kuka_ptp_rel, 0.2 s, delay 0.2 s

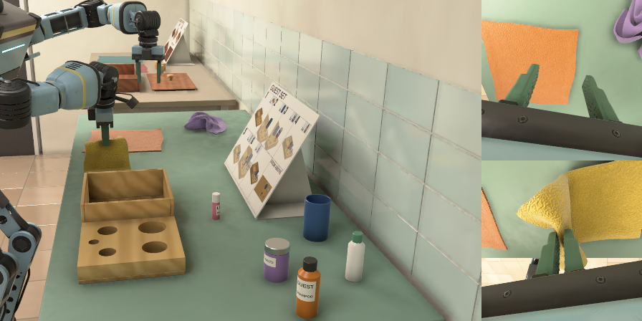R joints 100 41 -78 109 88 -84 52, 459 -131 903, -6 24 -97, 24 -94 -24, 8. L joints 134 51 -106 98 -78 88 -46, 519 300 1005, -1 0 -100, 100 -1 -1, 60. Torso joints 418. Base. Camera 862 -1698 1391, 0 95 -33, 100 1 2

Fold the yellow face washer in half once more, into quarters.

R: PTP_REL {A1 -2.89, A2 2.37, A3 0.52, A4 -1.67, A5 0.56, A6 2.80, A7 -4.81}
R: GRIP(5.0)
L: PTP_REL {A1 0.03, A2 -0.02, A3 0.00, A4 0.06, A5 0.00, A6 0.01, A7 0.08}
